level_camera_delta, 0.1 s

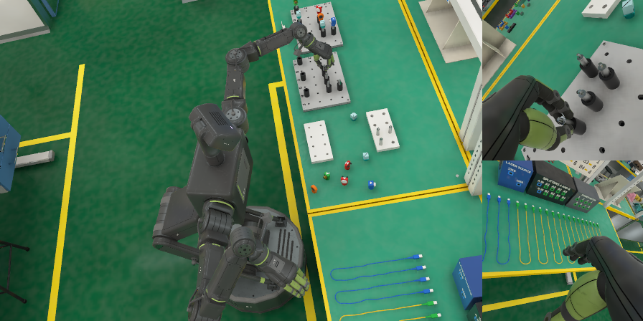R -128 1418 495, 0 100 0, 88 0 -48, 96, tips 15 -12 123, 21 106 124, 4 106 125, -13 107 122, -28 104 102. L 60 1680 1551, 0 100 0, -95 0 30, 5, tips 14 -37 124, 23 -57 126, 6 -58 125, -11 -42 58, -22 -42 52. Camera 1750, -16 83 54, 98 19 0

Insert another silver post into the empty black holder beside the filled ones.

R500500500500500500500 L500500500500500500495t500495499i499503499m500503499r500500500l500500500
